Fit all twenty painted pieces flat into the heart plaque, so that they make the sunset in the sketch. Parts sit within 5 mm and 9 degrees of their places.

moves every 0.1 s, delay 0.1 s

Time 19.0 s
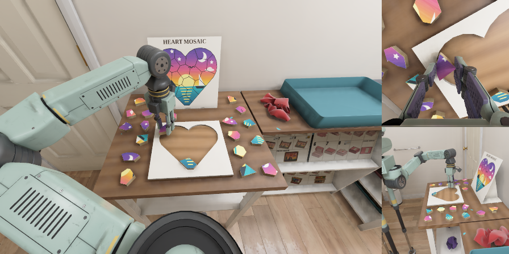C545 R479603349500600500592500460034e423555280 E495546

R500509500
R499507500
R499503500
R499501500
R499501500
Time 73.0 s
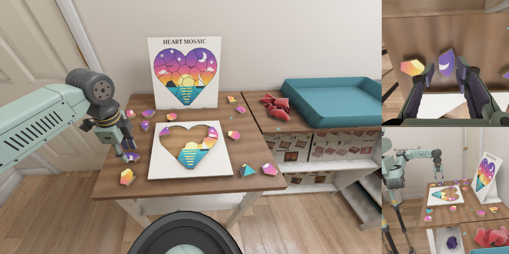C545 R450605321501600500498500600042e418550237 E495546

R500508502
R500511502
R499511501
R500508501
R500504500
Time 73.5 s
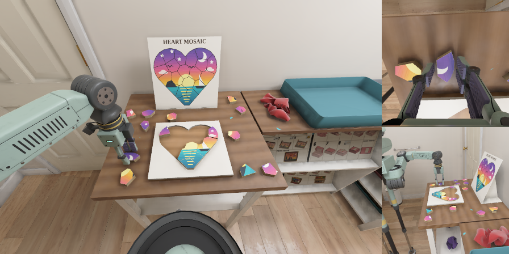C545 R450610322500600500498500600042e418552238 E495546

R500501500
hold
R500500500500500500487
hold
hold
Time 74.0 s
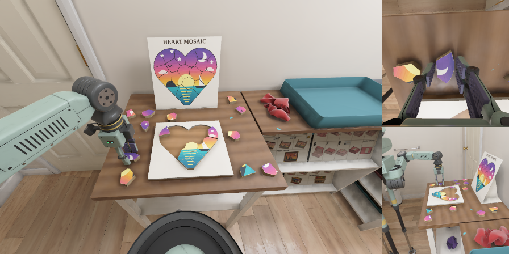C545 R450610322500600500498500600037e418552238 E495546

hold
hold
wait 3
R500491500
R501481501
R507476503
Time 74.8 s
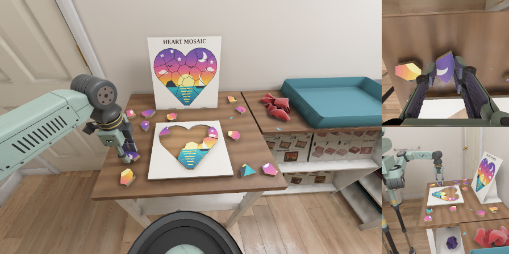C546 R450608322500600500498500600033e418552238 E495546

R514478507
R528482514
R541488521500501500500e504489540
R552493527500502500500e502503556
R557498530500502500500e507502562
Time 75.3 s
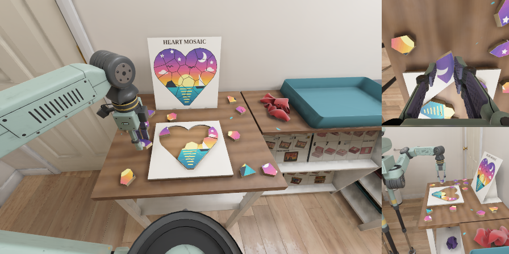C545 R465598330500600500499500600033e420545249 E495546

R560501530500502500500e514500564
R561500530501502500500e519505565
R561500531501502499500e525503563
R559500530e531495556
R554500527501501499500e534493548
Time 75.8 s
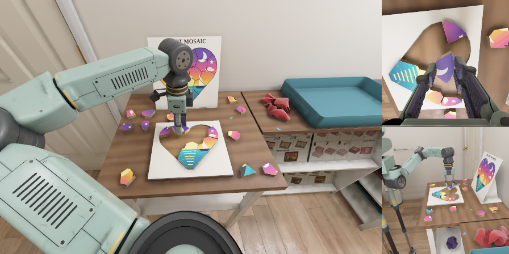C546 R497598347500600499502501600033e428546284 E495546

R545501523501502500500e531496538
R532505517
R520509511
R509510505
R502508501
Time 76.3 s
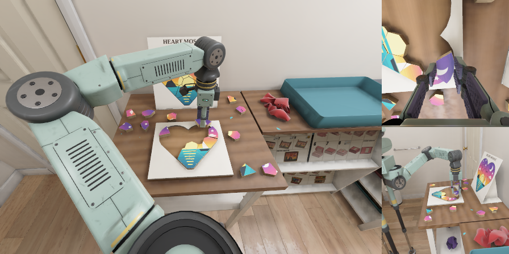C546 R516600356500600499504501600033e443544304 E495546

R499505500
hold
hold
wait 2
R499502500
R499504500
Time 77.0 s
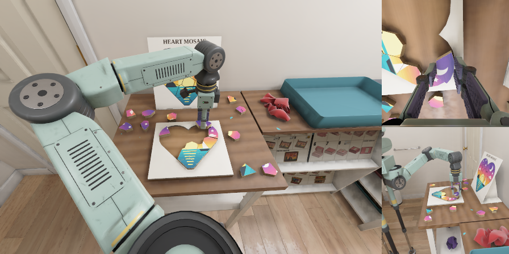C545 R516602356500600500504500600033e443545304 E495546

R500506500
R500508500
R501509500500501500500
R502506501500502500500
R503503502500503500500
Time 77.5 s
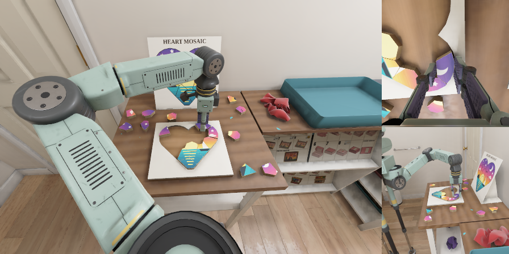C545 R516606356500600500505500600033e442546304 E495546

R502502502
R501501501500501500500
R500501501
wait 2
R500501500501500500515
R500501500501500500505
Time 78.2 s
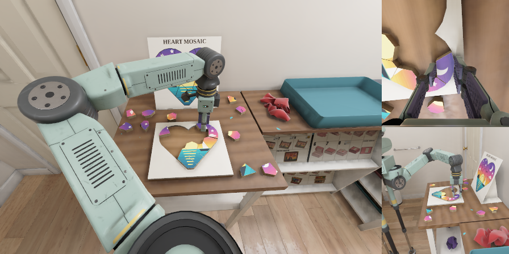C545 R517607357500600499508501600033e443547306 E495546

hold
hold
R500495500
R500488500
R497485501
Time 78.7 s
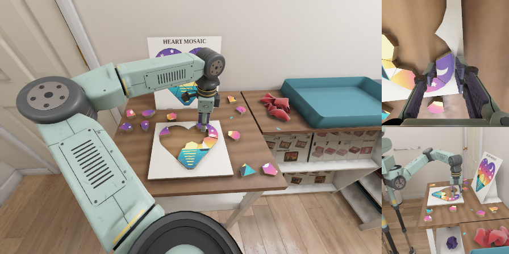C546 R517606357500600500508500600038e443546305 E495546

R490486503500499500500
R478491507499497500520
R464497511499495500500
R452500514500494500500
R443500516500493500500e479509480
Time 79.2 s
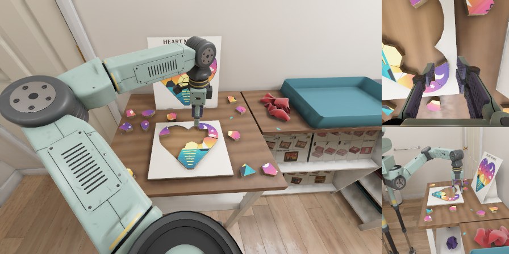C545 R508601360500600500504500600045e440545301 E495546

R438500518500492500500
R437501519500492500500
R436501519500492501500
R437499518500492501500
R438499518501492501500
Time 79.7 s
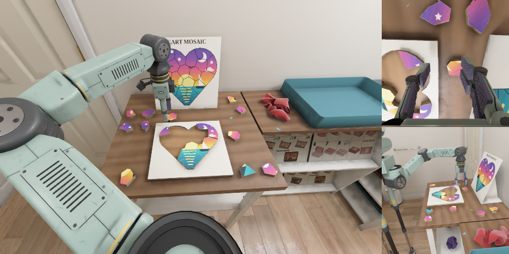C545 R474601369501600499489501599058e431549291 E495546

R437500519501492501500
R441502518500492500500
R448505515500493501500
R460508512501495501500
R474512509501497501500
